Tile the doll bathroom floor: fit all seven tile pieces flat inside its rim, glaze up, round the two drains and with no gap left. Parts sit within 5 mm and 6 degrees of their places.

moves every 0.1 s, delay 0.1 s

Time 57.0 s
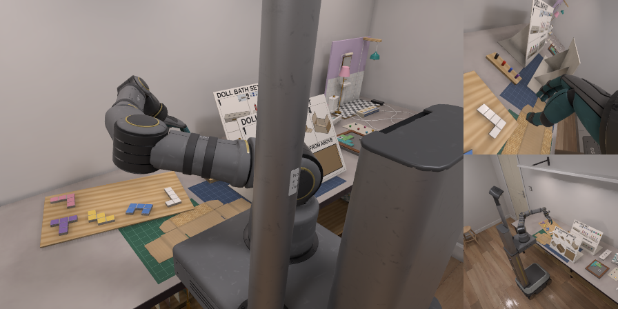C528 R456616471501600500585499553036t513515604i518563605m503564605e461568382

R492568505
R497565504500501500500e501533510
R501553502e502529508
R502540501
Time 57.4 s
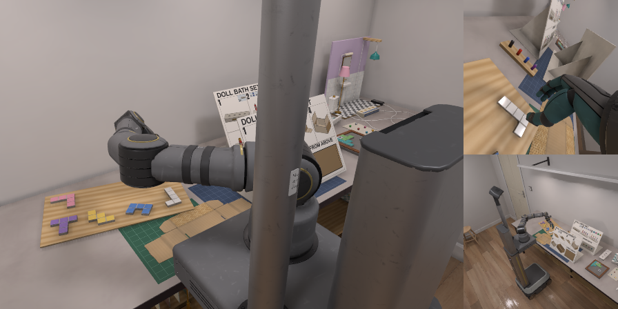C528 R452640473501600500586499551036t513515604i518563605m503564605e461579387

R502525500500500501500
R501514500
R501506500
hold
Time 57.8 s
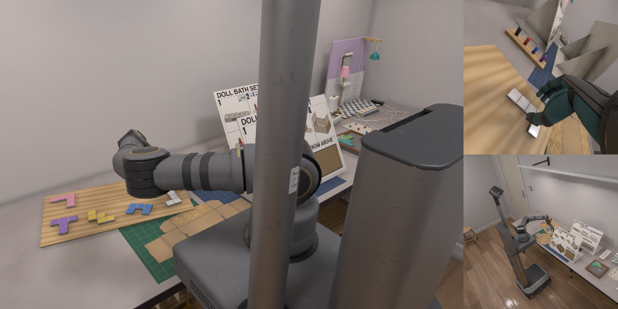C528 R453649473501600500586499551036t513515604i518563605m503564605e461582387

hold
hold
R502509499
R502517499
R502517499
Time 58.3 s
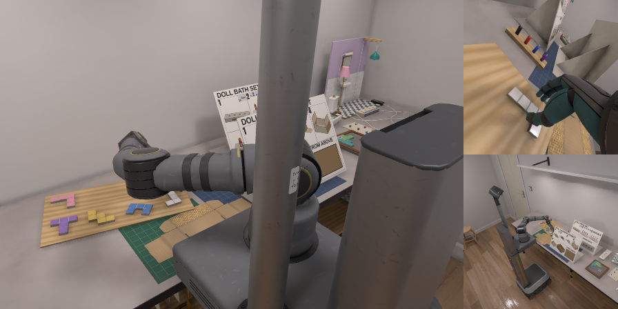C528 R453651473500600500586500551036t513515604i518563605m503564605e461584387

R501511500
R501505500
hold
hold
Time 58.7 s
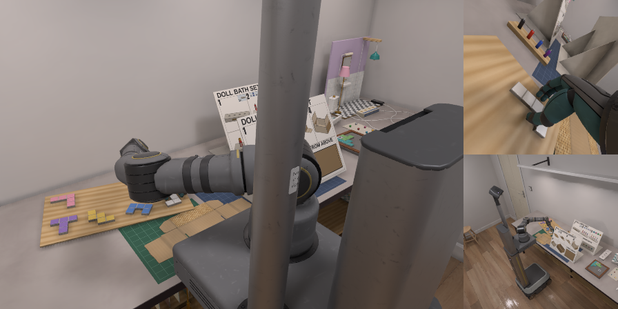C528 R453655473501600500586499551036t513515604i518563605m503563605e462585388

R500500500t500505500i500496500m500495500
R500499500
Ri500496500
Rt500504500i500496500m500495500
Ri500496500m500495500
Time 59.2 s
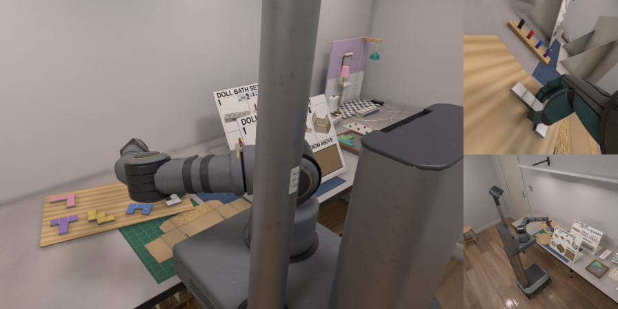C528 R453654472501600500586499551027t513520604i518559605m503559605e462585387

Rt500503500i500496500
Rt500503500i500496500m500495500
Rt500499500i500496500m501500500
Ri500496500m500501500
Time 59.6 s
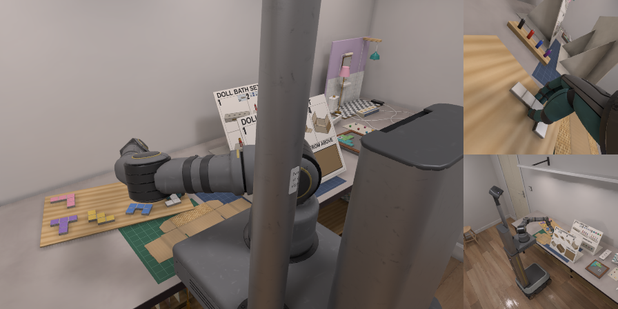C528 R453654472500600500586499551021t513521604i518555605m503554606e462585387

Rt500504499i500499499m500499499
Rt500510498i500497499m500496499
R500499501t501514497i500495498m500495499
R500496501
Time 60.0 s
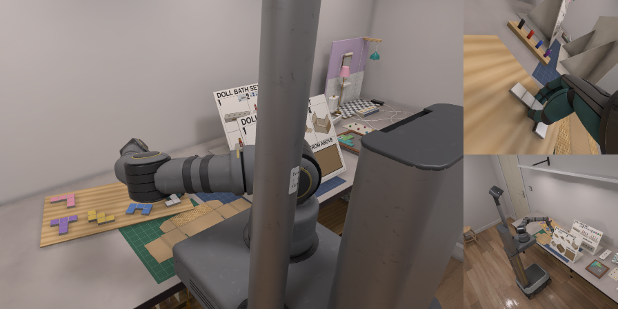C528 R453654472500600500586500551020t513522604i518554605m503554605e462585388

R501492501i499493498m500495498
R501485500
R501476500500499500500
R500464500e498484492
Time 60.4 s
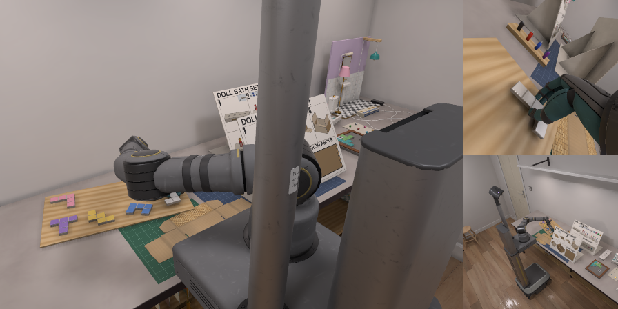C528 R453651472500600500586500552019t513523604i517554605m503554605e461582386

R500453499e498480490
R502445495500499500500e498475486
R508441490e499471481
R516443482500499500500e501470472
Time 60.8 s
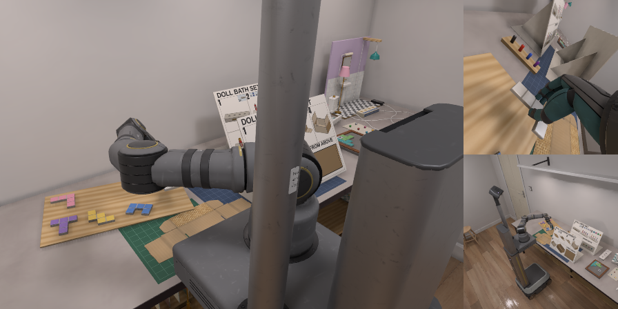C528 R453634471500600501585500553019t513523604i517554605m503554605e460573381

R523447473500499500500e504471464
R529455464e507475456
R533462458499499499500e511478452
R536467456499499499500e515481450
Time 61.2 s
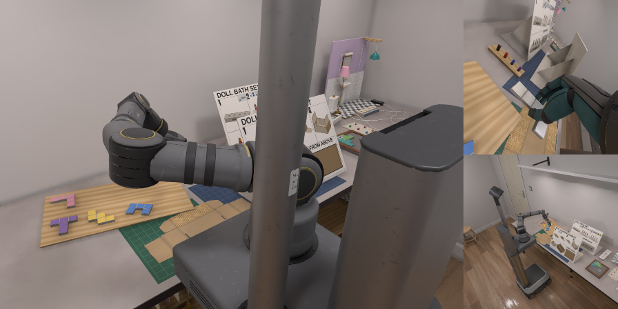C528 R462615461500600501584500554019t513523604i517554605m503554605e463563366

R537470455e520484451
R537470455500499499500e524486451
R537470455e527490453
R534473460500499499500e526493459
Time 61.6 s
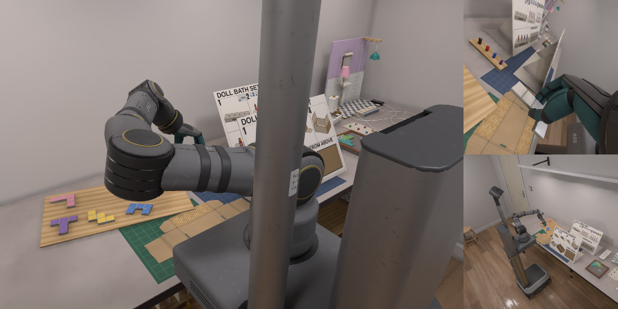C528 R475604444500600501583500555019t513523604i517554605m503554605e472558348

R529478467499499499500e523497467
R519486480
hold
hold
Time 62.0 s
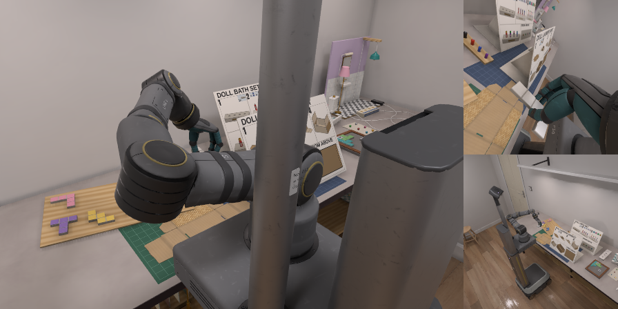C528 R485597433500600500583500556019t513523604i517554605m503554605e478557339

hold
hold
hold
B500498500
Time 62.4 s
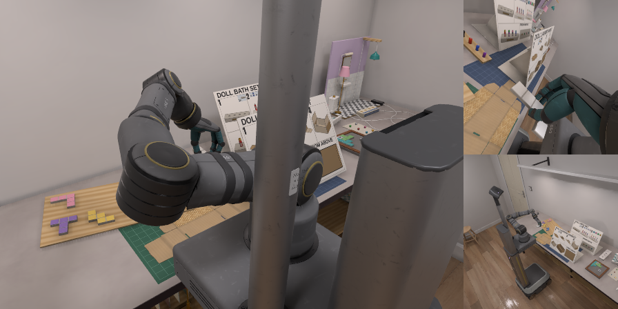C528 R485596433501600500583499556019t513523604i517554605m503554605e478557340

B499493500
B498485500
Rt499511497i500493498 B498476500
B497468500
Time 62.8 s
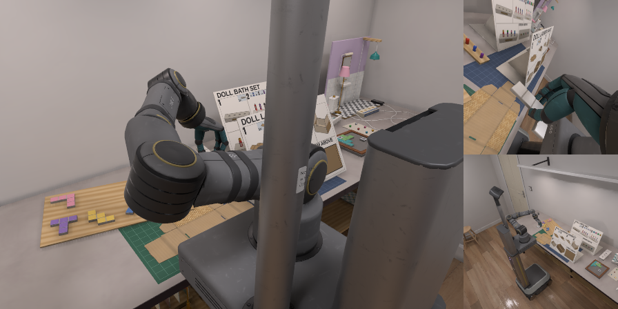C528 R490596436501600500583499556019t513523604i517554605m503554605e483557343

B496461500
B495455501
B494449501
B494443500
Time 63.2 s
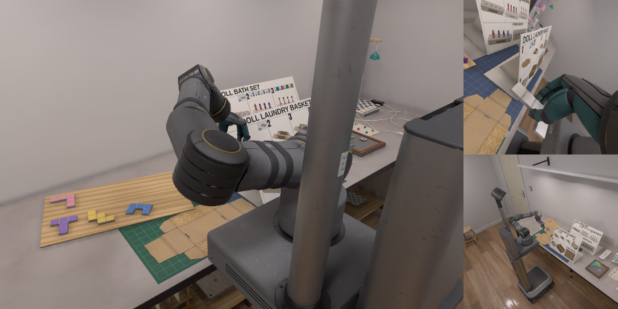C528 R506597447501600500583499556019t512523604i517554605m503554605e499557353

B494438500
B493435501
B492432501
B492430501
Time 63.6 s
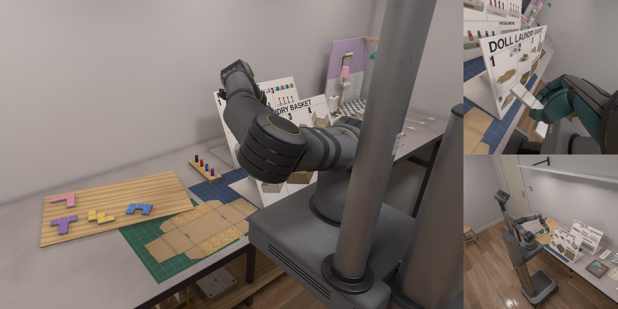C528 R529596462501600500583499556019t512523604i517554605m503554605e523557368

B493429500
B493429500
B493430501
Rt501511497 B493433501
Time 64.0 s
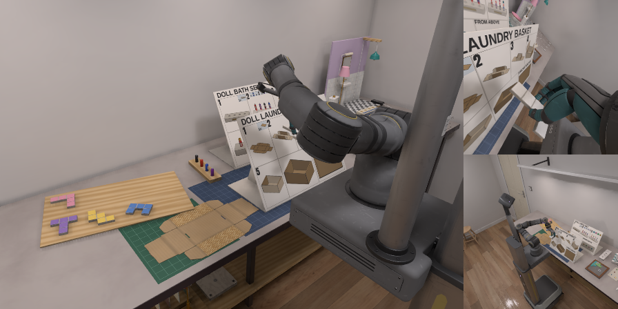C528 R555597479501600500582499557019t512523604i517554605m503554605e549557385

B493436500
B493439500
B494444501
B495450501
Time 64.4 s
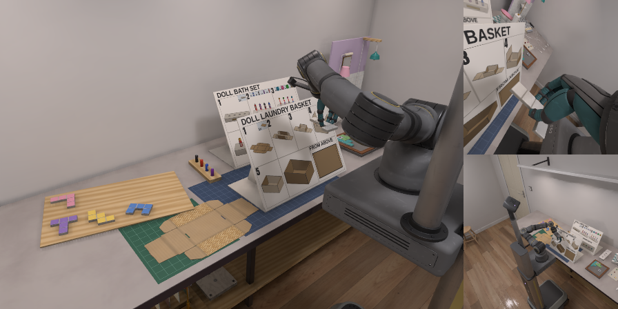C528 R577596494500600500582500557019t512523604i517554605m503554605e571557400

B495456500
B496463500
B497471500
B498479500
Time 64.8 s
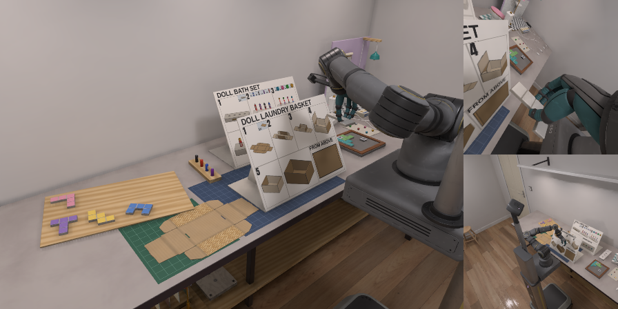C528 R591596503500600500582500557019t512523604i517554605m503554605e585557409

B498487500
B499494500
hold
hold
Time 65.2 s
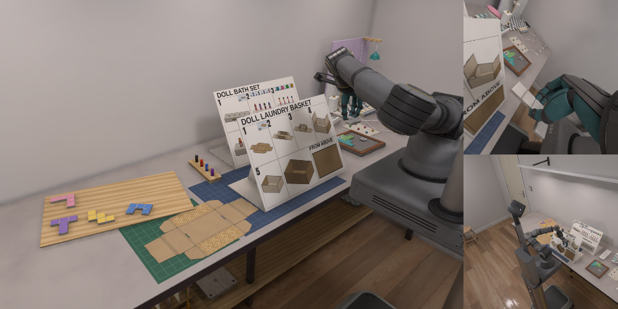C528 R594596504500600500582500557019t512523604i517554605m503554605e588557411

hold
hold
R507502510
R514505520
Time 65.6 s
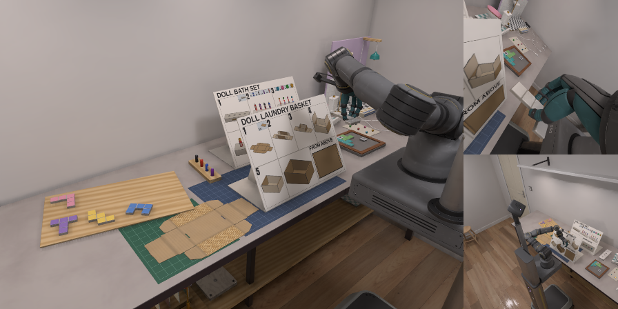C528 R594597505501600500582499557019t512523604i517554605m503554605e587557411

R522509534
R528511543500499500500
R533514550
R536516555500499500500
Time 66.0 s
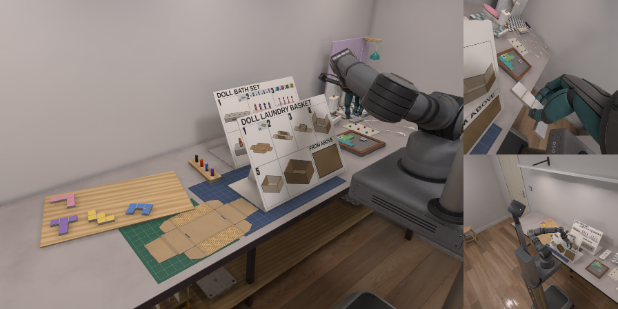C528 R603601519501600499582500557019t513523604i517554605m503554605e581552424

R538517557500499500500
R539517558
R540517558501499500500e496492570
R541516559501498500500e502496571
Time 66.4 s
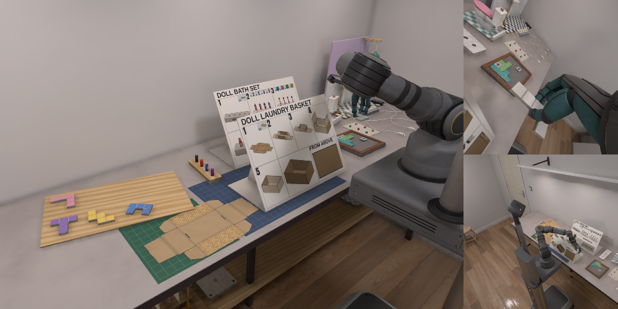C528 R617607540501600499582500558019t513523604i517554605m503554605e576547449

R541515559t502511497i500494498m500495498
R541514559
R541514559501499500500
R541516558
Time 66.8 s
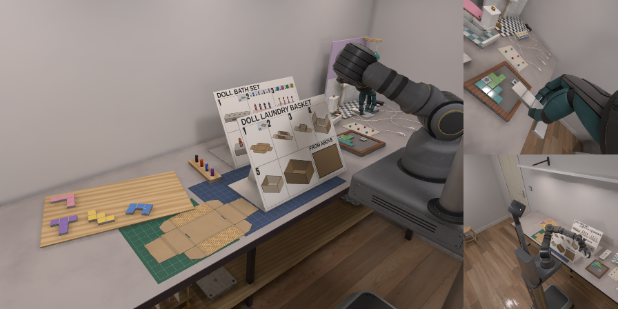C528 R631612561501600498581500559018t514523604i518554605m503554605e581547475

R540519557501499500500
R538523555501498500500
R532533550e531530550
R526545543
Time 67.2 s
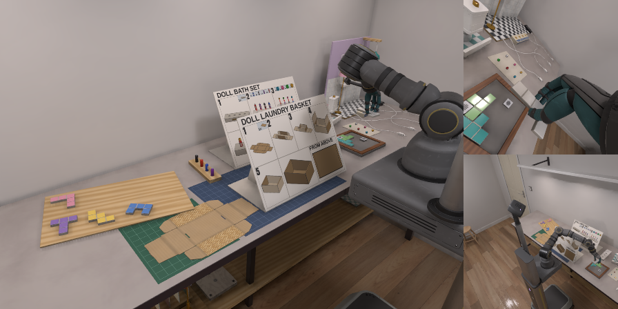C528 R644621581501600498580500560018t514523604i518554605m503554605e592554496

R517558530501499500500
R510564517
R504556507500499500500
R501542501
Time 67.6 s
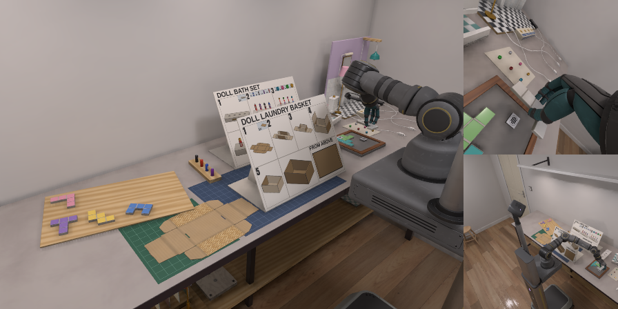C528 R649642589501600498579500561018t514523604i518554605m503554605e598568505

R499526500t499511497
R499516499
R499508500
hold
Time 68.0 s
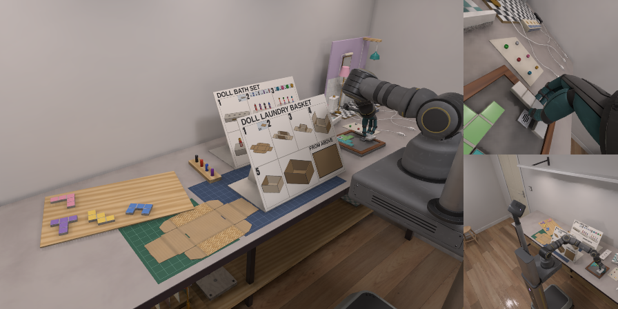C528 R649649589501600498579500561018t513523604i518554605m503554605e599572506

R500501501
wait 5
R500500499
hold
hold
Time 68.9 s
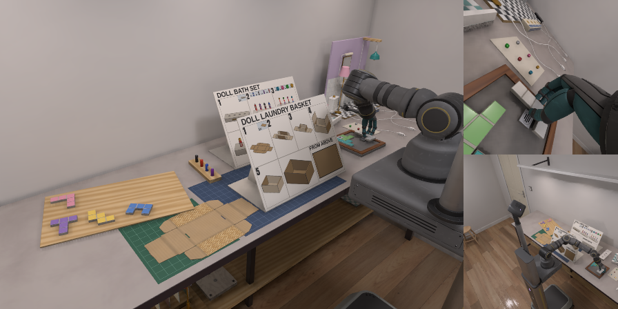C528 R649650589501600498579500561018t513523604i518554605m503554605e599572506

hold
R500500500501499500500
R499500500501498499500
R499501500
R499502500
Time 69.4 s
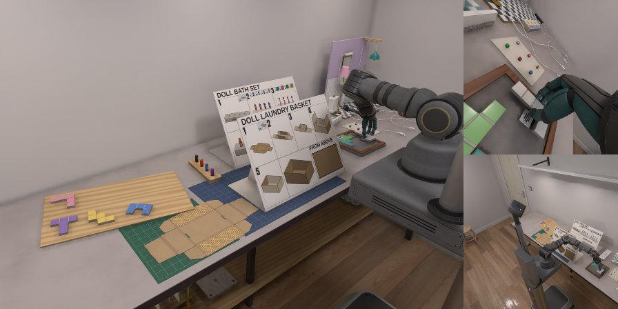C528 R649650589502600499578499562018t513523604i518554605m503554605e599572506

R500503500500499500500
hold
R500501500
hold
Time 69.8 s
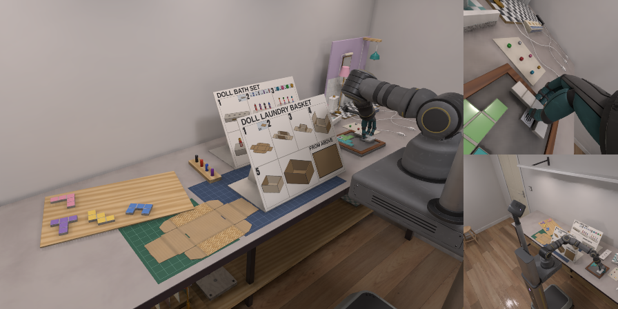C528 R648651589502600499578499563018t513523604i518554605m503554605e599572506

hold
R500500500
R500499500
hold
R501500501499501500500
R502500502
R502501502
R501502501
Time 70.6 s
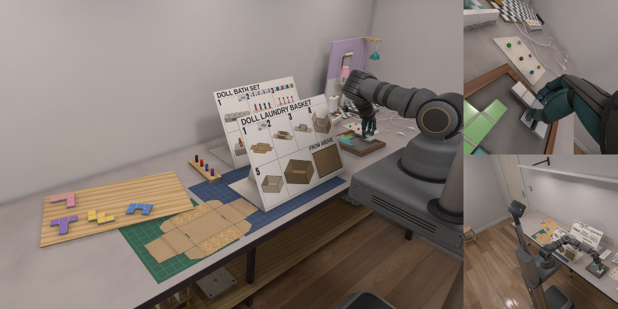C528 R649651590502600498578499562018t513523604i518554605m503554605e600573507

R500502500
hold
R500500500
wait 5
Rt500506499i500497499m500497499
R500499500t499500500i500499500m500499500
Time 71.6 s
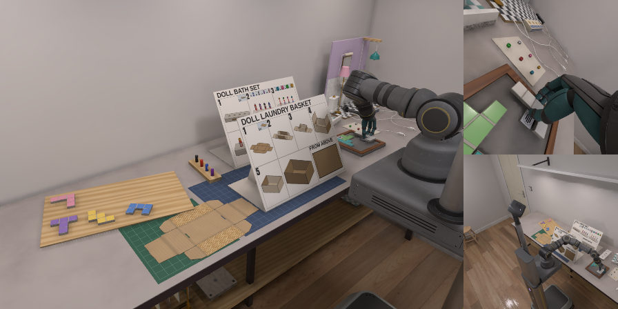C528 R649651590502600498578499562018t513523604i518554605m503554605e600573507

R500498500t500499500i500501500m500501500
R500497500t500498500i500502500m500502500
Rt500498500i500503500m500503500
Rt500498500i500503500m500503500
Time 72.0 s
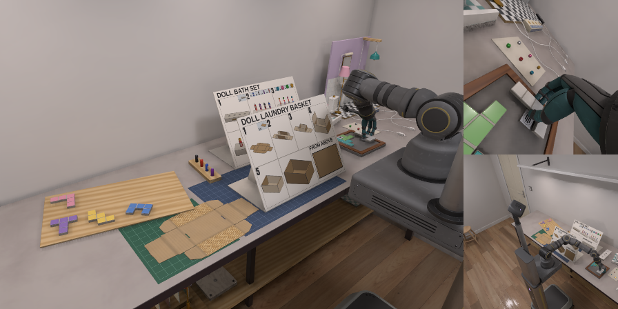C528 R649650590502600498578499562023t512520604i518556605m503556605e600572507

Rt500498500i500504500m500505500
Rt500498500
Ri500503500
hold
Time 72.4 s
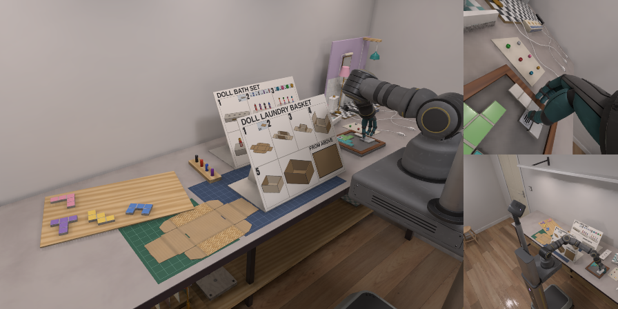C528 R649650590502600498578499562029t512518604i518560605m503561605e599572507

R500497500
R500492500t501497500i500503500m501503500
R500484500500498500500t501492500i500508500m501508500
R501476500500496500500t500486500i500513500m500513500
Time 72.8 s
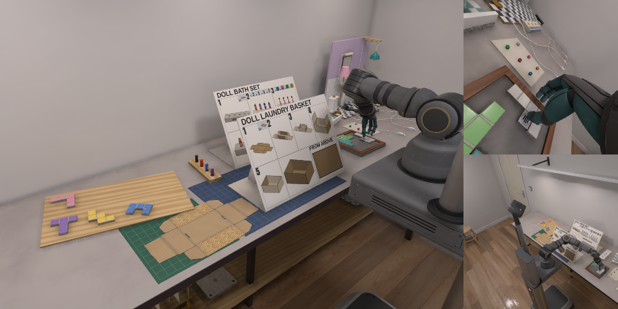C528 R649647590502600498578499563036t513516604i518563605m503564605e599570506

R501469500500489500500t500487500i500512500m500512500
R500463499500482500500
R499458496500476500500t500496500
R498455492499472500500
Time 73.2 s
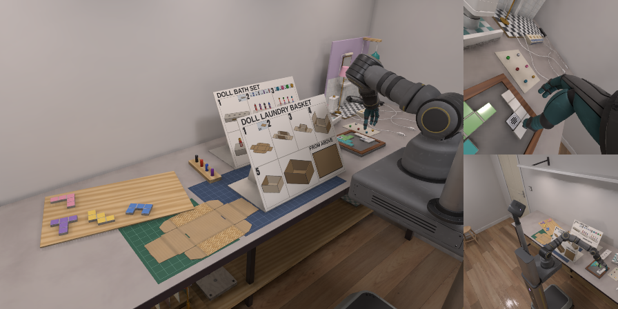C528 R649635589502600499564499577059t513503604i518575605m503575605e602555504

R497454486499471501500
R494455480499470501500
R492459472500470501500
R490464467500470501500
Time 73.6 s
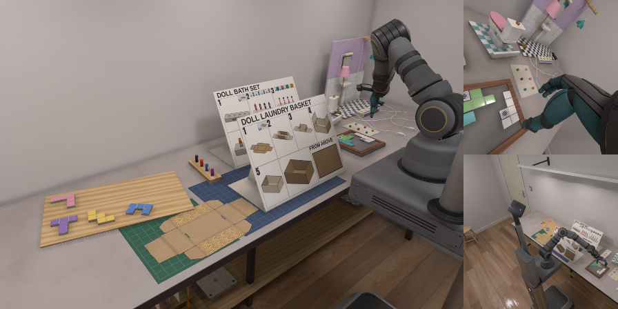C528 R647619582502600499532500595060t512503604i518575605m503575605e616531496

R489469462499470501500
R488472460499470501500e537466458
R488474459500470501500e529473458
R487476458500470501500
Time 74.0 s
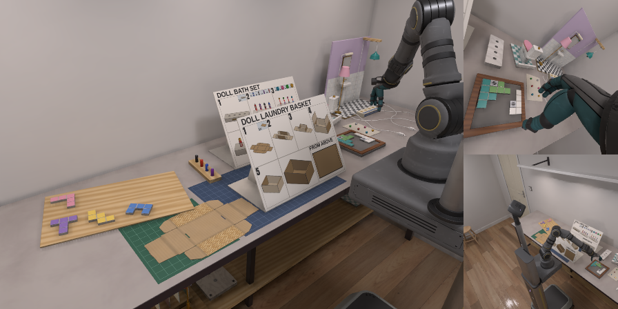C528 R643608568502600500495500600060t512503604i518575605m503575605e631516480

R488476457499470501500
R488477458499470501500
R490478462499473501500
R491481469499477501500
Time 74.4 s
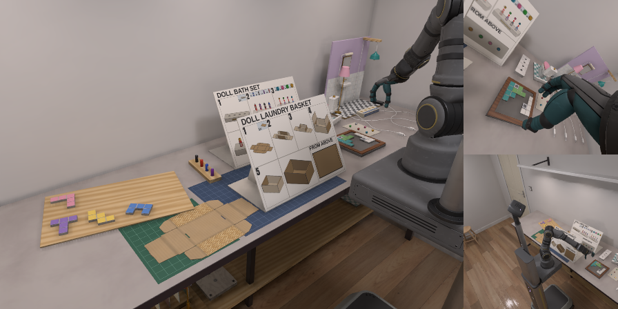C528 R639599553501600502459499591060t512503604i518575605m503575605e636511466

R495488481498486501500
hold
hold
hold
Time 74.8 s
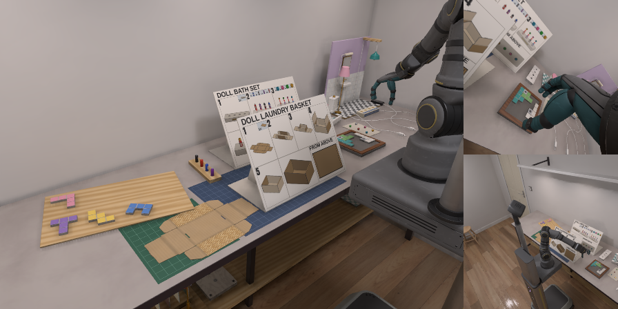C528 R638596548500600501448500585060t512503604i518575605m503575605e637510462

hold
hold
R499500501
hold
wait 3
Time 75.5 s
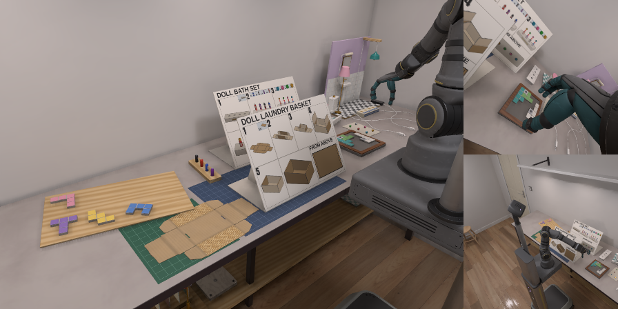C528 R638596548500600500448500586060t512503604i518575605m503575605e637510462

B500504500
B501511500
R498499500 B502518500
B503526500
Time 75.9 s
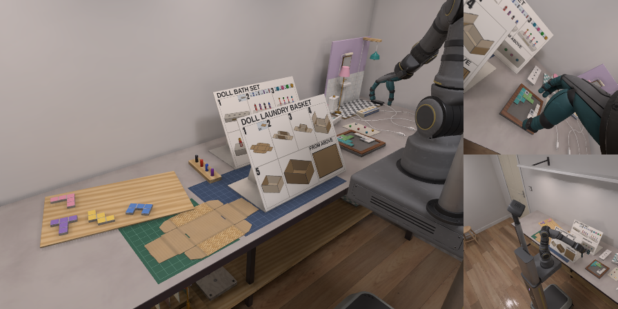C528 R635596546500600500448500586060t512503604i518575605m503575605e634510460

B503533500
B504540500
B505546501
B505552501
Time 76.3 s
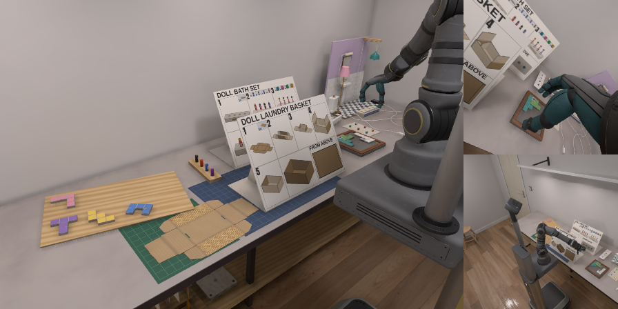C528 R621596537500600500448500586060t512503604i518575605m503575605e620510451

B505557500
B506562500
B507565500
B507568500
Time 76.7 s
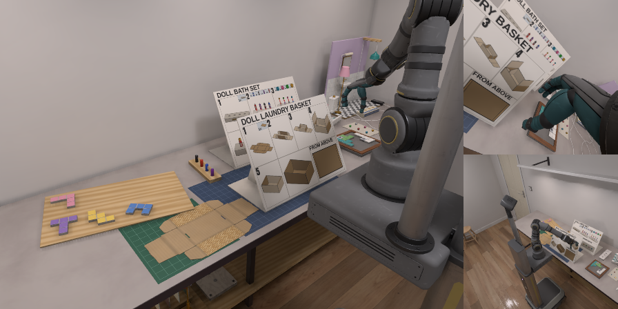C528 R598596522500600500448500586060t512503604i518575605m503575605e598510436

B507570501
B507571501
B507572500
B507571500
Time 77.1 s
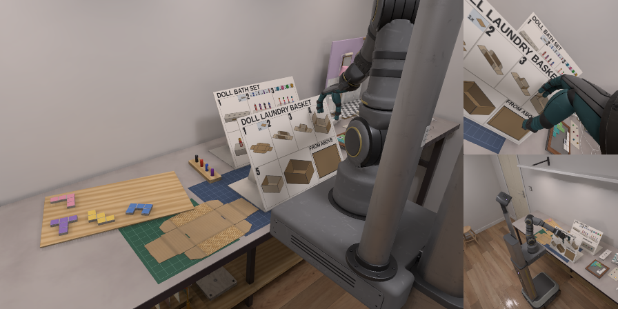C528 R573596505500600500448500585060t512503604i518575605m503575605e572510419

B507570501
B507568501
B507565500
B506561500
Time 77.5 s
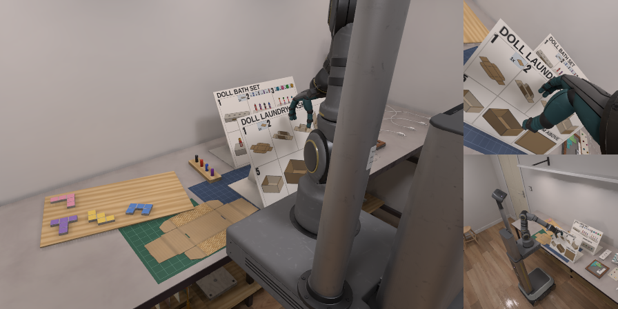C528 R548596488500600500448500585060t512503604i518575605m503575605e547510402

B505557500
B505551500
B505545500
B504539500
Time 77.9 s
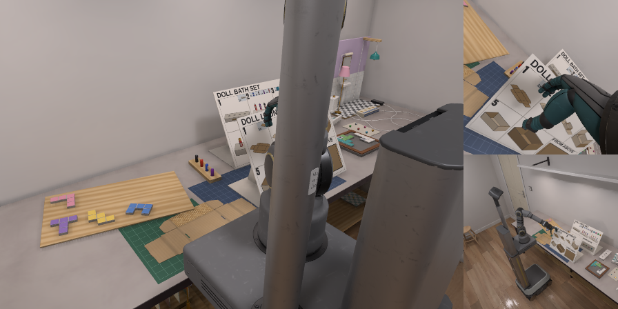C528 R529596475500600500448500585060t512503604i518575605m503575605e529510389

B503533500
B502526501
B502518501
B501510500
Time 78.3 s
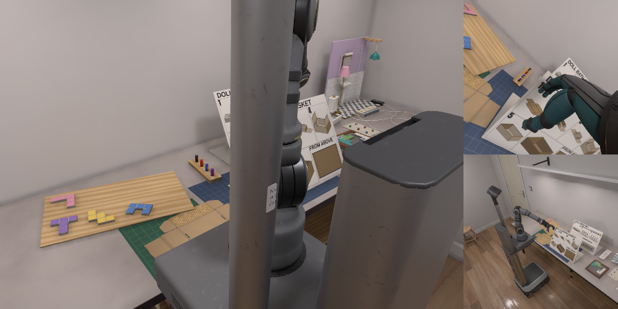C528 R519596468500600500448500585060t512503604i518575605m503575605e519510383

hold
hold
hold
hold
